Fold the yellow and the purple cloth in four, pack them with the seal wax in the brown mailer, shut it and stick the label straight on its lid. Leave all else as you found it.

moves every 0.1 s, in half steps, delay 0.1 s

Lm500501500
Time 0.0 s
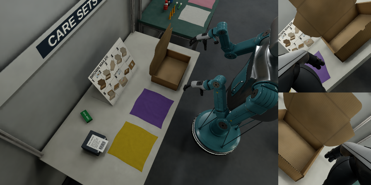C558 R612758513501600500409500542096t515488623i521606624m504606625e678766509 L593772421500600500591500458096t515512623i521394624m504394625e638776367

R495498488t500506501i500494501m500494500e499494510 L494494506t500494501i500506501m500506500e486496503
R488496471t500511501i500489501m500488500e495484526 L487486517t500489501i500511501m500512500e465490510
R482494461t500511501i500488501m500488500e490476537 L481480523t500488501i500512501m500512500e453486515
R482494457t500512500i500488500m500488500e486472537 L480478527502502500500t500487500i500512500m500512500e438478506
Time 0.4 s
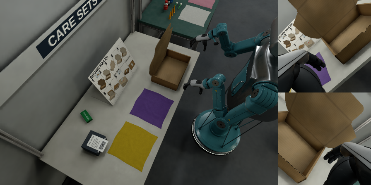C558 R610758509501600501409500542086t515496624i521597626m504598625e678764511 L591770423500600500591500458086t515504624i521403626m504402625e634775368

R481492453t500512500i500489500m500488500e480468533 L478474529t500488500i500511500m500512500e382444461
R472490433t500512500i500489500m500488500e464454534 L468468536500500500500t500488500i500511500m500512500e358418462
R463488416t500512500i500489500m500488500e446440531 L454458545t500487500i500511500m500512500e382416501
R475492439t500511500i500489500m500488500e457454518 L451448555t500489500i500511500m500512500e414428537
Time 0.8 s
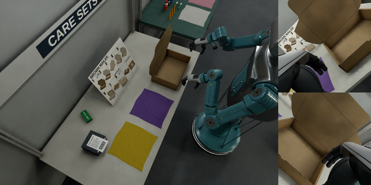C558 R605756497501600501409500543058t515510624i521583626m504583625e673757519 L585764430499600499591500458057t515489624i521417626m504417625e613765364

Rt500510500i500495500m500495500e482482507 L455444555t500491500i500505500m500505500e436438546
R500500496498500500500t500502500i500494500m500495500 L472462538t500498500i500506500m500505500e464462532
R500500500t500503500m500497500 Lt500498500m500503500
Rm500498500 Lm500502500
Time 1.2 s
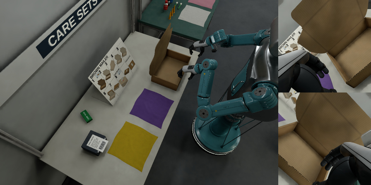C558 R603755492501600501410501543039t515519625i521574626m504574625e667751521 L578755440500600499591500458039t515480625i521426626m504426625e599752372

Rt501511498i500493498m500496499 Lt500490498i500507498m500504499
R500500500t500501500i500499500m500499500 L502500500500500500500t500499500i500501500m500501500
R500510498t500499500i500501500e498506504 L504510502i500499500e494504496
R498526496e496518508 L504526502t500503501e488516495
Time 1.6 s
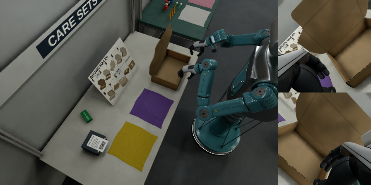C558 R603755491501600500410501543030t516524624i521569625m504571625e667751521 L578755440500600500591500458030t515476624i521431625m504429625e598752372

R498542498i500502500e495530514 L500542500i500498500m500499500e483530491
R498552500e495534520 L498552500500500498500e481536489
R500554500e497534524 L500554500e479534487
R500546500e493530522 L500546500e477530491
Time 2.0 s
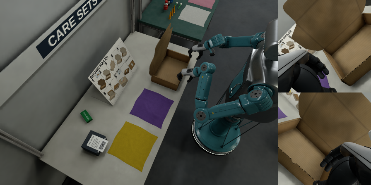C558 R603765491501600501410501543035t515522624i521572625m504571625e667757524 L578765440501600500591499458034t515478625i521428625m504428625e596758370

R500536500e487528521 L500536498e476528495
R502522500e483524517 L502524500e476524503
Re488510509 L502508500500500502500e484510503
hold
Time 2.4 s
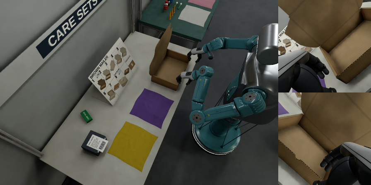C558 R603772491501600501410501543035t515522624i521572625m504571625e664763528 L578772440500600500591499458034t515478625i521428625m504428625e591764369

hold
hold
hold
B500501500
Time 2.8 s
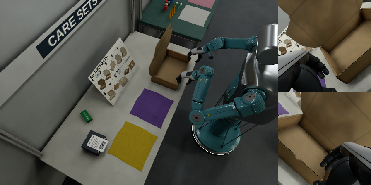C558 R603772491501600501410500543035t515522624i521572625m504571625e664763528 L578771440500600500591500458034t515478625i521428625m504428625e590764369

B502507500
B506517500
B509528500
L496502496 B512538499
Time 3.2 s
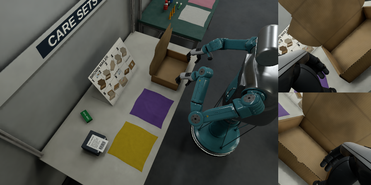C558 R600772488501600500410500543035t515522624i521572625m504571625e661763526 L575771436500600500591500458034t515478625i521428625m504428625e588764366

B515546499
B517552499
B518557500
B519561500
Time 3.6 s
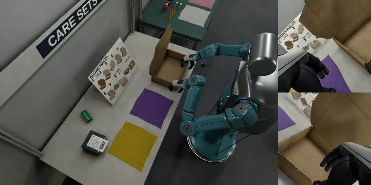C558 R585772471501600500410501543035t515522624i521572625m504571625e648763511 L560771420500600500591500458034t515478625i521428625m504428625e574764352

B520563499
B520562499
B519560499
B518556499
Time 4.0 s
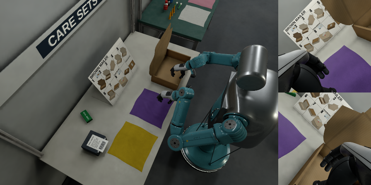C558 R565772450501600501410501543035t515522624i521572625m504571625e629763490 L540772399500600500591500458034t515478625i521428625m504428625e554764331

B516550499
B514543500
B511535500
B508525500
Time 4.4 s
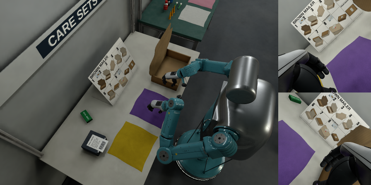C558 R550772434501600501410501543035t515522624i521572625m504571625e613763473 L525772383500600500590500457034t515478625i521428625m504428625e538764314

B505515500
hold
hold
hold
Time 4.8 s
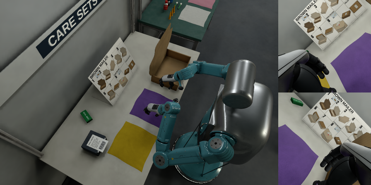C558 R546772430501600501410501543035t515522624i521572625m504571625e607763467 L521772379500600500590500457034t515478625i521428625m504428625e533764308

hold
hold
R482536499500502500500t500498500i500502500m500503500e509496510 L485536513500502500500t500503500i500498500m500498500e497494482
R464574500500504500500e514504507 L471572526500504500500e503502474
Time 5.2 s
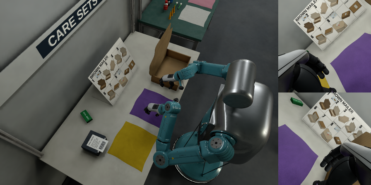C558 R546772430501600500410500543035t515521624i521572625m504572625e608763467 L521772379500600500590500457035t515478625i521428625m504428625e533764308

R454590501500504500500i500502500 L464590528i500498500m500498500e513516479
R456588498 L464590528500504500500e517522489
R466580498500502502500 L469584524
R476574499 L477574519502502500500e522528499
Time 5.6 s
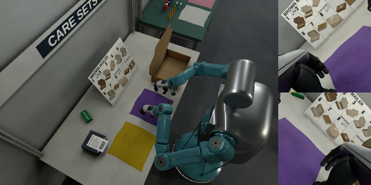C558 R537790430501600501411501546039t515520624i521574625m504574625e610765466 L514790385500600499589499455039t515481625i521426625m504426625e534766305

R486566499500502502500 L487564511e524528497
R492554498 L496554504
R498532498 L500532502
hold
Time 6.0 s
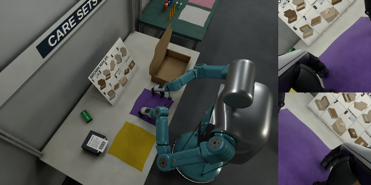C558 R534803430501600501412501547039t515520624i521574625m504574625e612770464 L512803387500600500589499454040t515481625i521426625m504426625e539771304

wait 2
R500500500
R500504500 L500504500
R500506500 L500506500
R500506500 L500506500
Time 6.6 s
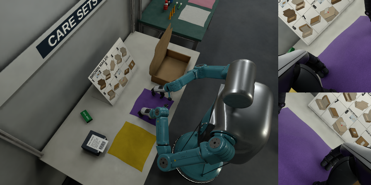C558 R534804430500600501412500547039t515520624i521574625m504574625e613770463 L512804387500600500589500454040t515481625i521426625m504426625e539771304

R500506500 L500506500
R500508500 L500508500
R500508500 L500508498
R500510500
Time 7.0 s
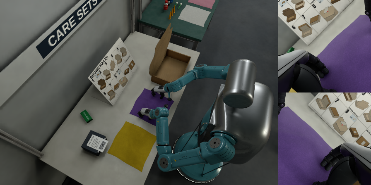C558 R534805430500600501412500547039t515520624i521574625m504574625e613771463 L512804387500600500589500454040t515481625i521426625m504426625e540772304

hold
L500508500
hold
Rt500503500i500498500m500498500 Lt500496500i500502500m500502500
R500508500t500505500i500495500m500496500 Lt500494500i500505500m500504500
Rm500496500 Lm500504500
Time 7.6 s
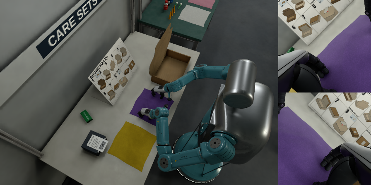C558 R534805429500600500412500547038t515520624i521573625m504573625e613771463 L512804387500600500589500454038t515480625i521427625m504427625e540772304

Ri500495500m500496500 Lt500495500i500505500m500504500
R502506500t501504500i500495500m500496500 Lt501495500i500505500m500504500
Rm500496500 L500506498t501495500i500505500m500504501
Rt500504500i500495500m500496500 Lt501495500i500505500m500504501
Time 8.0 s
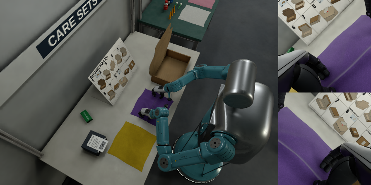C558 R534805429500600500411500547029t515524624i521567625m504568625e613771463 L512804387500600500589500454028t515475625i521433625m504432625e540772304

R500508502t500504500i500495500m500496500 Lt500495500i500505500m500504500
Rt500504500i500495500m500496500 Lt500495500i500505500m500505500
Rt500504500i500495500m500496500 L500508500t500495500i500505500m500505500
Rt500505500i500495500m500496500 Lt500494500i500505500m500505500
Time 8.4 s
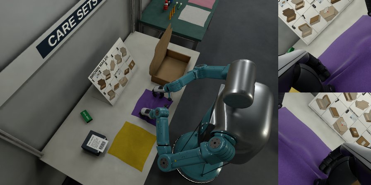C558 R534805429500600500411500547020t515527624i521562625m504563625e613771463 L512804387500600500589500454017t515470625i521438625m504438625e540772304

Rt500505500i500495500m500496500 Lt500494500i500505500m500505500
Rt500505500i500495500m500496500 Lt500494500i500506500m500505500
Rt500505500i500495500m500496500 Lt501493499i500506500m500505500
Rt500505500i500494500m500496500 Lt501493499i500506499m500505500
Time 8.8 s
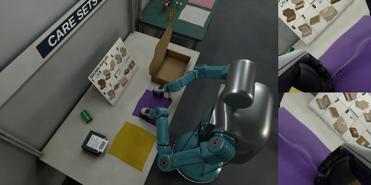C558 R534805429500600500412500547010t515531624i521556626m504558625e613771463 L512804387500600500589500454006t514465625i521444626m504444625e540772304

Rt500505500i500494500m500496500 L500508498t500493499i500507499m500505500
R500506500t500505500i500494499m500496500 Lt500495500i500502500m500505500
Rt500506499i500495498m500495500 L500508498t500498499m500505500
Rt500507500i500496499m500495500 Lt500495499i500503499m500502500
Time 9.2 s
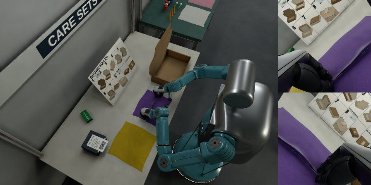C558 R534805429500600500412500547001t514535625i521550626m504554625e613771463 L512804388500600501589501454001t515464626i521448626m504448626e540772304

R500508502t501502500m500495500 Lt501482494i499512496m500505497
Rt501503499i500498499 Lt503470488i498518492m500508495
Rt502516495i498490496m500494497 Lt504462482i497524488m501511493
Rt503529489i497483493m501491495
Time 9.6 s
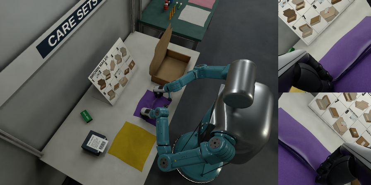C558 R534804429500600501411500547000t515535625i522550625m504550626e613771463 L511804388500600501589501454000t515463625i521449626m504451625e540772304

R502508500t505537483i497477489m501488493 L502508498
hold
hold
hold
R508476500500500498500 L506478498
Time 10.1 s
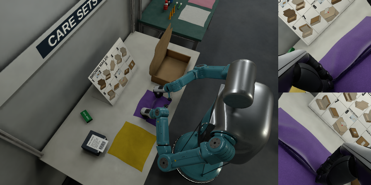C558 R534804429500600500412500547000t514535625i521548625m505551626e613771463 L511804387500600501589501454000t516462625i521449626m508451625e540772304

R514444497 L514446495498502498500
R518424495 L518426493498502500500m497509495
R526426491500500498500 L521428487
R531432486 L525430485
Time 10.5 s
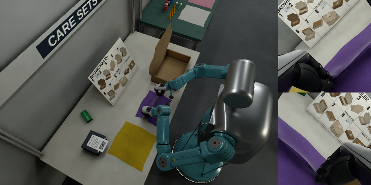C558 R536795429500600500412500547000t514535625i521548625m506551626e611769464 L514795387500600500589500454000t516462625i521449626m507451625e538769305

R533434484 L531434484
R539440480e478482501 L537440480
R543446476e475462517 L543446476e484482507
R548458471e472426540 L551458473e484478501
